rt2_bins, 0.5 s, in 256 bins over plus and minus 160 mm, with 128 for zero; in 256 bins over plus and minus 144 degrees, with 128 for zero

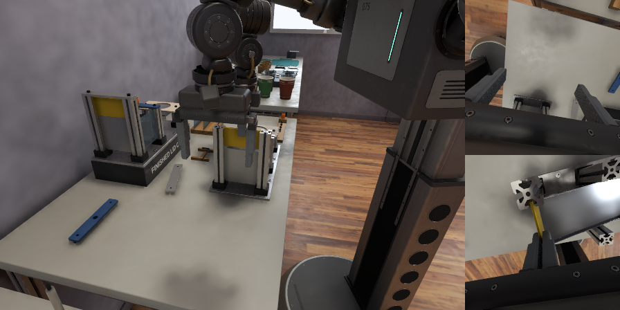R 432 -40 1003, 0 0 -100, -32 -95 0, 3. L 510 214 1067, 0 0 -100, 95 -32 0, 110. Base. Camera 519 652 1301, -8 -88 -47, -100 8 1

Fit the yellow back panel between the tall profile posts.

0 128 128 124 128 128 128 255 128 128 128 128 128 128 0 128 128 128
